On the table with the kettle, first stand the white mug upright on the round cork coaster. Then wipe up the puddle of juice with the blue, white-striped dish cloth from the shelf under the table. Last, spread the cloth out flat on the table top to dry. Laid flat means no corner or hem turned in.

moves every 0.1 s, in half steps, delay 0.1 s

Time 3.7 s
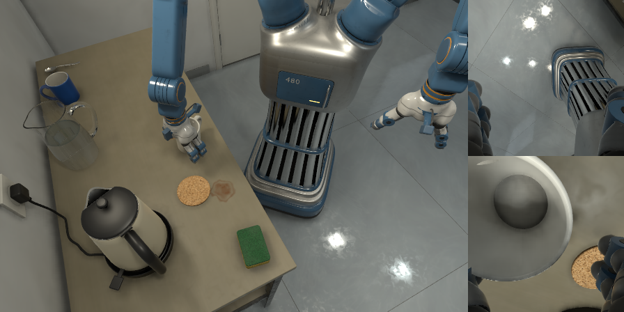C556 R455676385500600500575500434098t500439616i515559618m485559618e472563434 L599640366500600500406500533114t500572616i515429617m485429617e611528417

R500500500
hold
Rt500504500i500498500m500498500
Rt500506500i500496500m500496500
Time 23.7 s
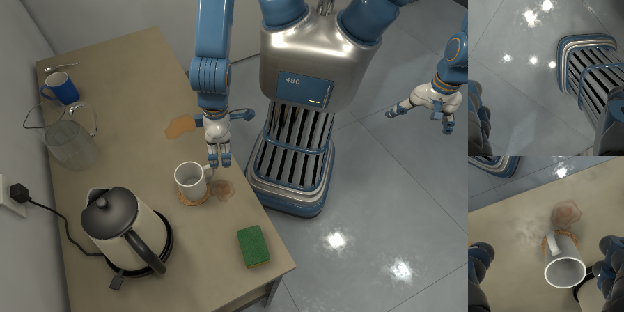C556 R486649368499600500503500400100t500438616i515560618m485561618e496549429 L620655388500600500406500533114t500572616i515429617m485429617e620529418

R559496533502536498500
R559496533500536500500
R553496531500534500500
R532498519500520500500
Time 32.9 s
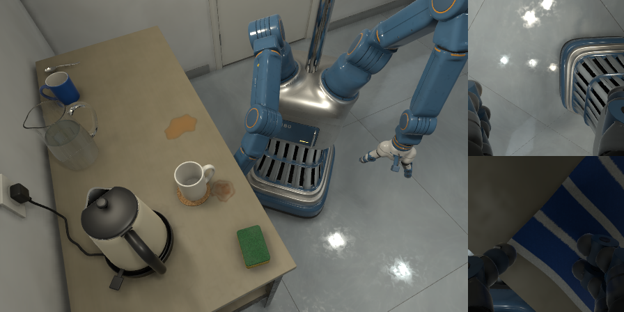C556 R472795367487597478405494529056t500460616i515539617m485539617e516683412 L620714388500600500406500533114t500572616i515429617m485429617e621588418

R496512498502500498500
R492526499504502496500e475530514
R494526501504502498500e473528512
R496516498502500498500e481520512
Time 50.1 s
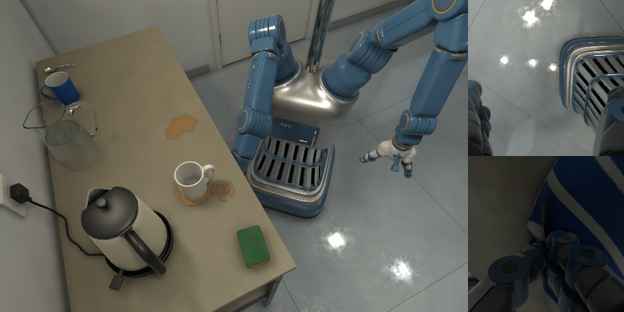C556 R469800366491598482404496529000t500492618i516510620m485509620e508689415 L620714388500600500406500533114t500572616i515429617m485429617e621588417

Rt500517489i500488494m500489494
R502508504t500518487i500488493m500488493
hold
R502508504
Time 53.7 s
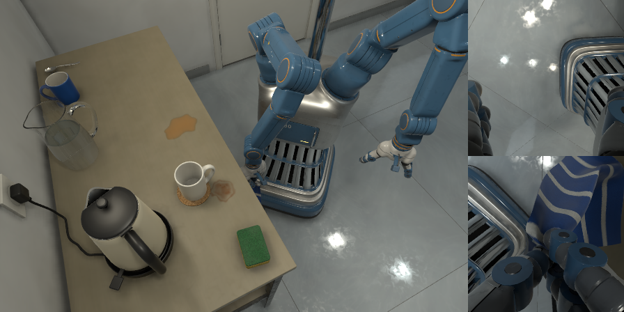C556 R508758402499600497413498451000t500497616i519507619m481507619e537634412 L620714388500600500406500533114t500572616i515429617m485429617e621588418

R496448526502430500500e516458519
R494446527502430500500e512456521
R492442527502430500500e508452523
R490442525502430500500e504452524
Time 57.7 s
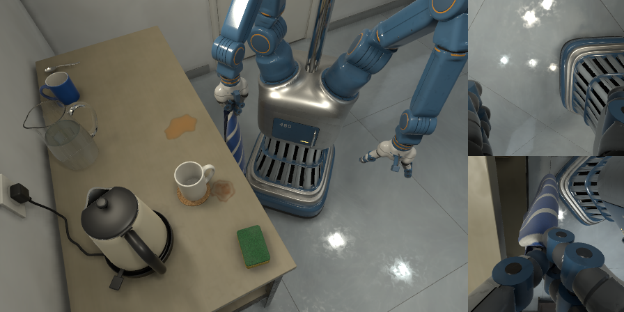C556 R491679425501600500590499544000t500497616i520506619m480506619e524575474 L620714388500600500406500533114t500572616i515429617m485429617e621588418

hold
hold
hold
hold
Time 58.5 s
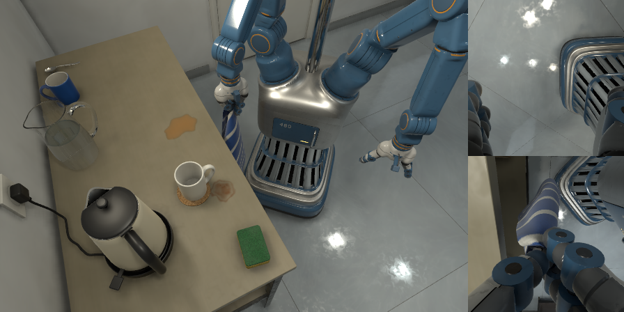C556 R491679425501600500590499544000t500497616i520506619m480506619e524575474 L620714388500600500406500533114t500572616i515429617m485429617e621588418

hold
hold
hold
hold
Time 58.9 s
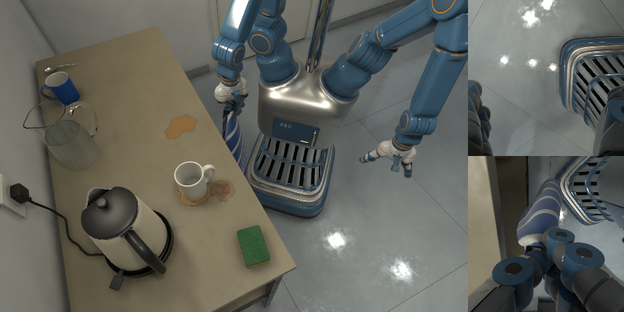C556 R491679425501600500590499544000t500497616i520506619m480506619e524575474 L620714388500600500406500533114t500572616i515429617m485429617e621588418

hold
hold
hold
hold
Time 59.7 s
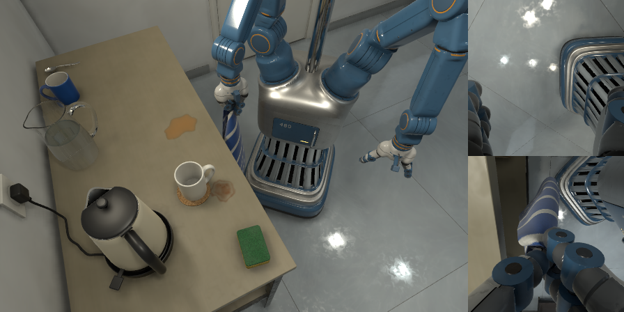C556 R491679425501600500590499544000t500497616i520506619m480506619e524575474 L620714388500600500406500533114t500572616i515429617m485429617e621588418

hold
hold
hold
hold
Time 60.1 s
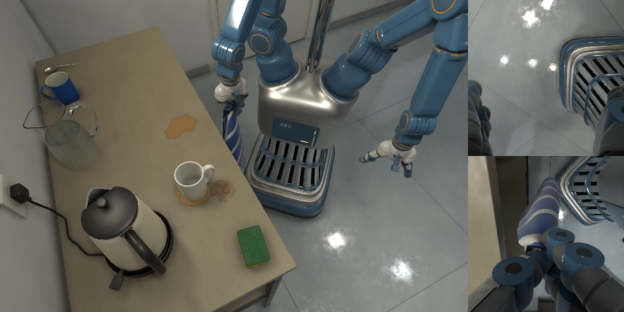C556 R491679425501600500590499544000t500497616i520506619m480506619e524575474 L620714388500600500406500533114t500572616i515429617m485429617e621588418

hold
hold
hold
hold
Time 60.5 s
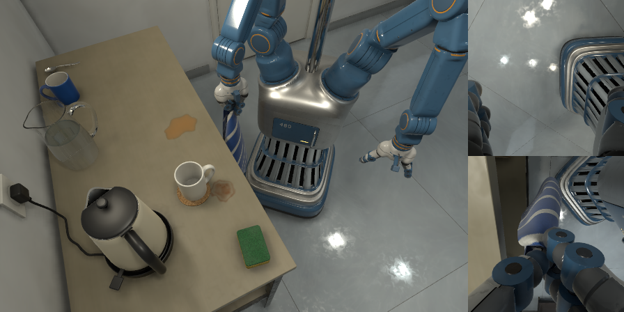C556 R491679425501600500590499544000t500497616i520506619m480506619e524575474 L620714388500600500406500533114t500572616i515429617m485429617e621588418

hold
hold
hold
hold
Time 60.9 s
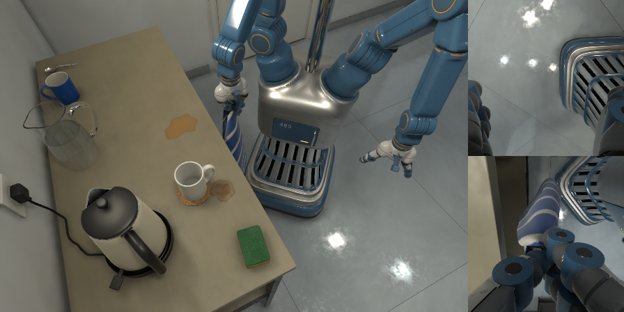C556 R491679425501600500590499544000t500497616i520506619m480506619e524575474 L620714388500600500406500533114t500572616i515429617m485429617e621588418

hold
hold
hold
hold
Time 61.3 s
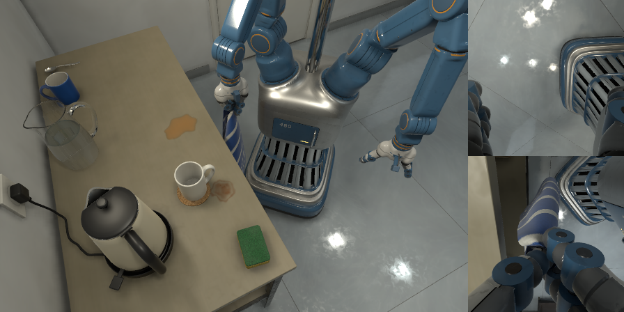C556 R491679425501600500590499544000t500497616i520506619m480506619e524575474 L620714388500600500406500533114t500572616i515429617m485429617e621588418

hold
hold
hold
hold
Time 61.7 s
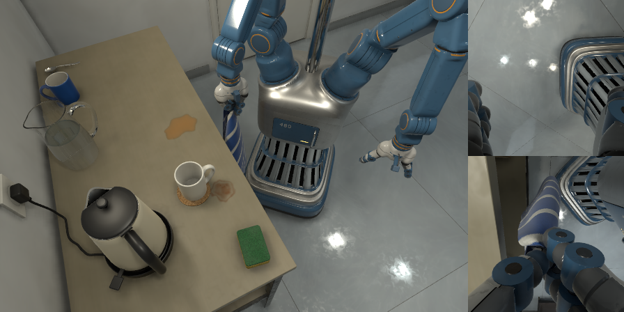C556 R491679425501600500590499544000t500497616i520506619m480506619e524575474 L620714388500600500406500533114t500572616i515429617m485429617e621588418

hold
hold
hold
hold
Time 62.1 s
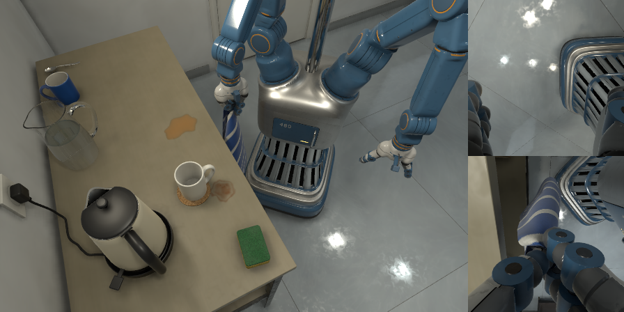C556 R491679425501600500590499544000t500497616i520506619m480506619e524575474 L620714388500600500406500533114t500572616i515429617m485429617e621588418

hold
hold
hold
hold
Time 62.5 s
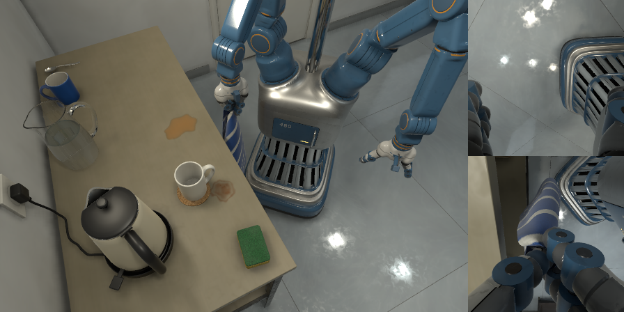C556 R491679425501600500590499544000t500497616i520506619m480506619e524575474 L620714388500600500406500533114t500572616i515429617m485429617e621588418

hold
hold
hold
hold
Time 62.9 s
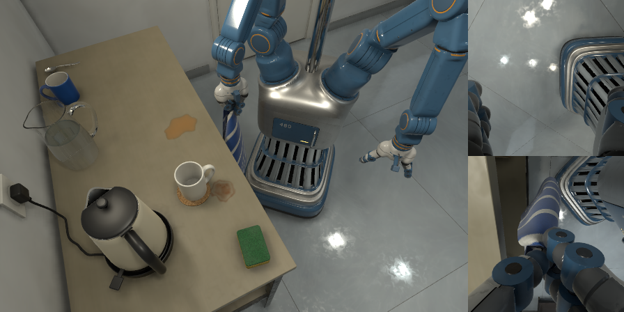C556 R491679425501600500590499544000t500497616i520506619m480506619e524575474 L620714388500600500406500533114t500572616i515429617m485429617e621588418

hold
hold
hold
hold
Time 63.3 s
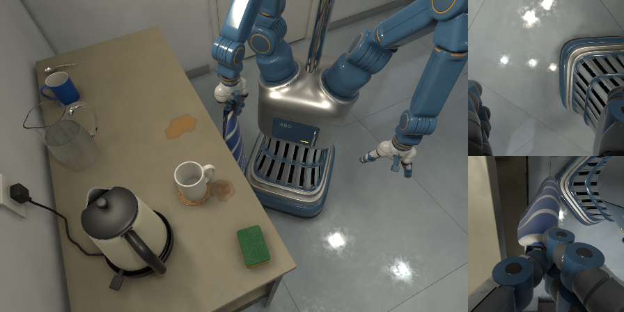C556 R491679425501600500590499544000t500497616i520506619m480506619e524575474 L620714388500600500406500533114t500572616i515429617m485429617e621588418

hold
hold
hold
hold
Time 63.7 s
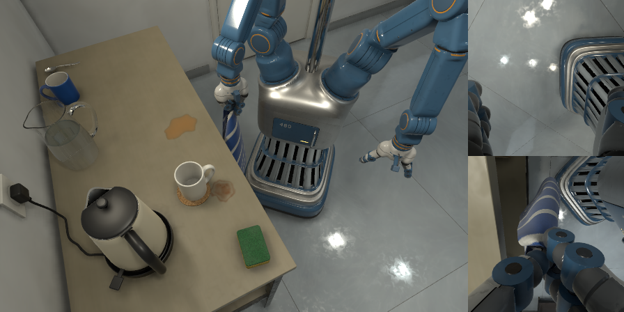C556 R491679425501600500590499544000t500497616i520506619m480506619e524575474 L620714388500600500406500533114t500572616i515429617m485429617e621588418

hold
hold
hold
hold
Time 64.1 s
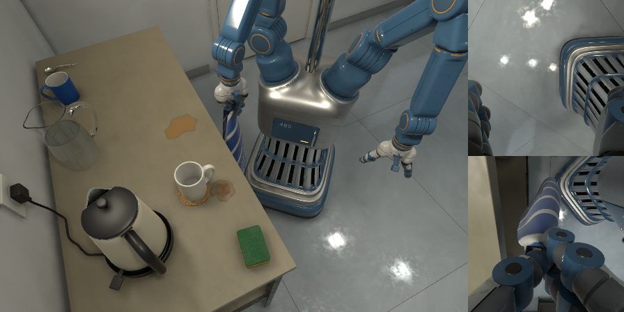C556 R491679425501600500590499544000t500497616i520506619m480506619e524575474 L620714388500600500406500533114t500572616i515429617m485429617e621588418

hold
hold
hold
hold
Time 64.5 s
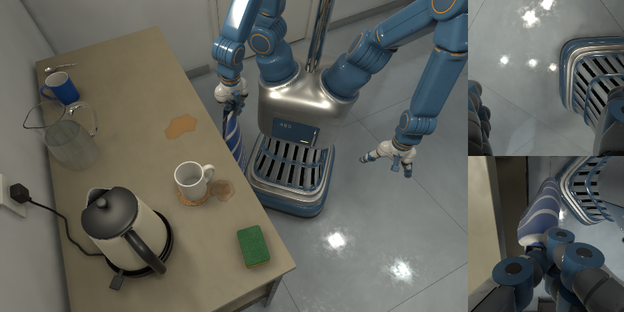C556 R491679425501600500590499544000t500497616i520506619m480506619e524575474 L620714388500600500406500533114t500572616i515429617m485429617e621588418

hold
hold
hold
hold
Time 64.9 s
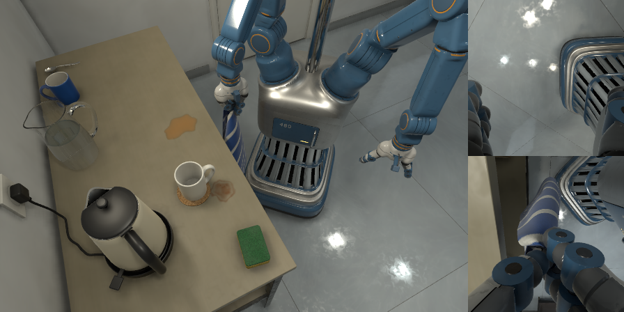C556 R491679425501600500590499544000t500497616i520506619m480506619e524575474 L620714388500600500406500533114t500572616i515429617m485429617e621588418

hold
hold
hold
hold
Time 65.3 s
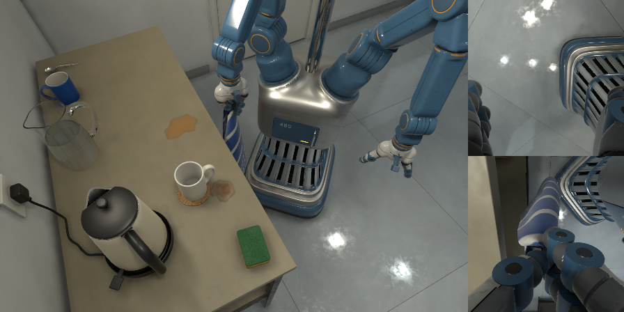C556 R491679425501600500590499544000t500497616i520506619m480506619e524575474 L620714388500600500406500533114t500572616i515429617m485429617e621588418

hold
hold
hold
hold
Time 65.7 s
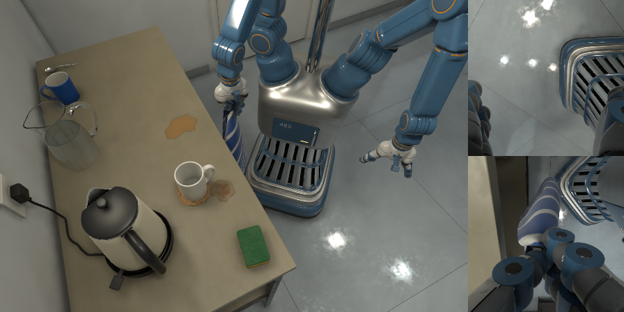C556 R491679425501600500590499544000t500497616i520506619m480506619e524575474 L620714388500600500406500533114t500572616i515429617m485429617e621588418

hold
hold
hold
hold
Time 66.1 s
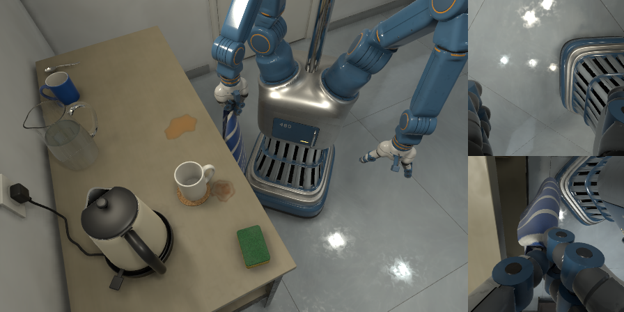C556 R491679425501600500590499544000t500497616i520506619m480506619e524575474 L620714388500600500406500533114t500572616i515429617m485429617e621588418

hold
hold
hold
hold
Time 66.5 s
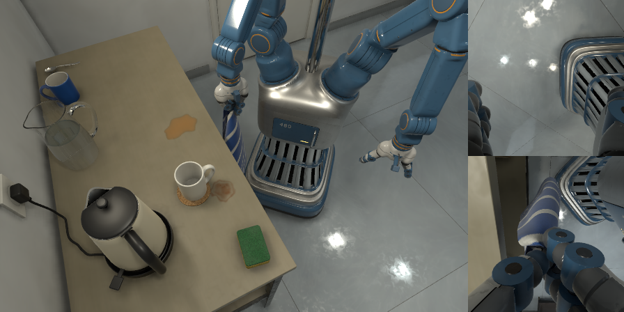C556 R491679425501600500590499544000t500497616i520506619m480506619e524575474 L620714388500600500406500533114t500572616i515429617m485429617e621588418

hold
hold
hold
hold
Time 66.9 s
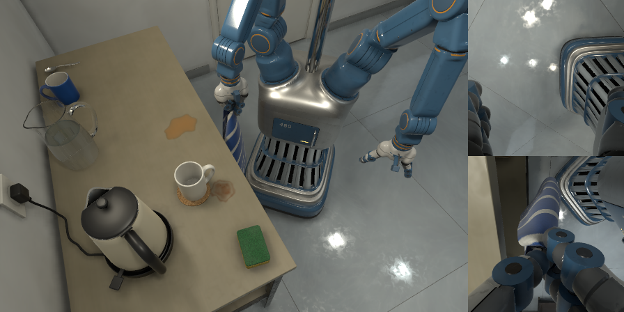C556 R491679425501600500590499544000t500497616i520506619m480506619e524575474 L620714388500600500406500533114t500572616i515429617m485429617e621588418

hold
hold
hold
hold
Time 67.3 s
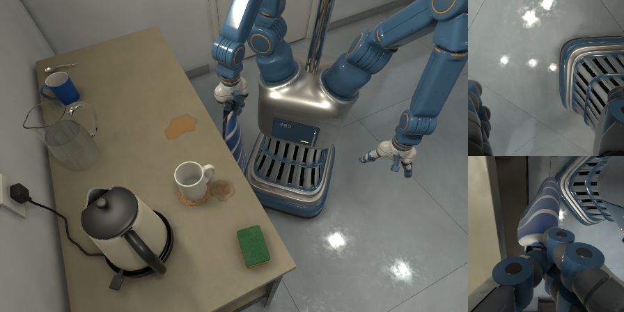C556 R491679425501600500590499544000t500497616i520506619m480506619e524575474 L620714388500600500406500533114t500572616i515429617m485429617e621588418

hold
hold
hold
hold
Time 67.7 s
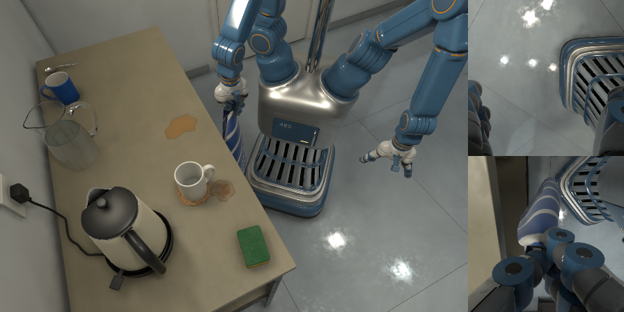C556 R491679425501600500590499544000t500497616i520506619m480506619e524575474 L620714388500600500406500533114t500572616i515429617m485429617e621588418

hold
hold
hold
hold
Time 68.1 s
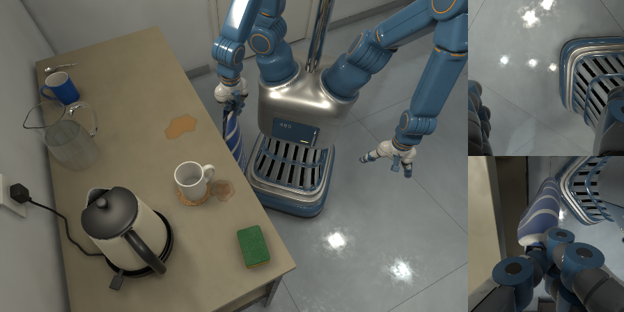C556 R491679425501600500590499544000t500497616i520506619m480506619e524575474 L620714388500600500406500533114t500572616i515429617m485429617e621588418

hold
hold
hold
hold
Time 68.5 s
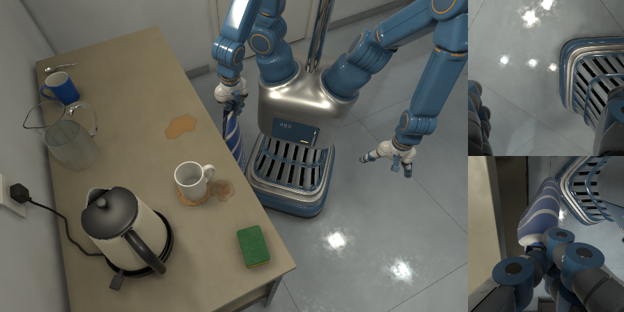C556 R491679425501600500590499544000t500497616i520506619m480506619e524575474 L620714388500600500406500533114t500572616i515429617m485429617e621588418

hold
hold
hold
hold
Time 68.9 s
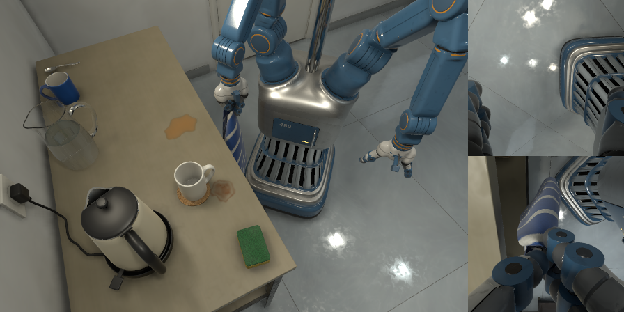C556 R491679425501600500590499544000t500497616i520506619m480506619e524575474 L620714388500600500406500533114t500572616i515429617m485429617e621588418

hold
hold
hold
hold
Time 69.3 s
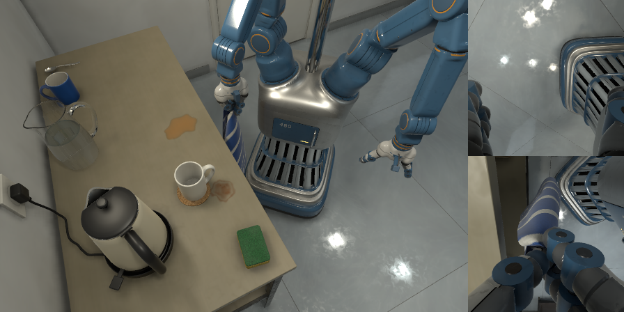C556 R491679425501600500590499544000t500497616i520506619m480506619e524575474 L620714388500600500406500533114t500572616i515429617m485429617e621588418

hold
hold
hold
hold
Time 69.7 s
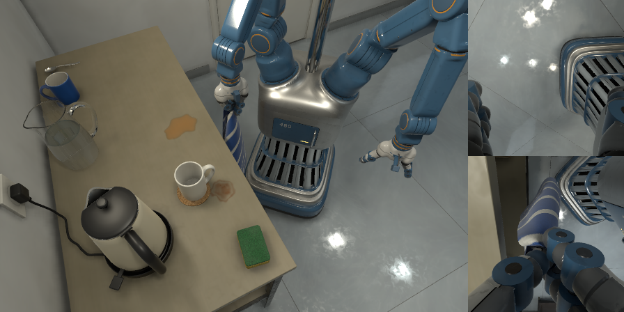C556 R491679425501600500590499544000t500497616i520506619m480506619e524575474 L620714388500600500406500533114t500572616i515429617m485429617e621588418

hold
hold
hold
hold
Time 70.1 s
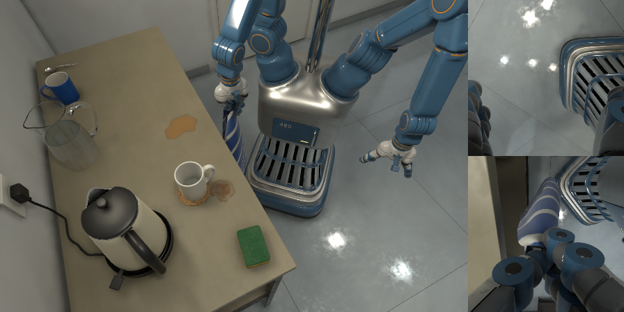C556 R491679425501600500590499544000t500497616i520506619m480506619e524575474 L620714388500600500406500533114t500572616i515429617m485429617e621588418

hold
R484508483
R469516467500502502500e467508463
R462520461500504502500
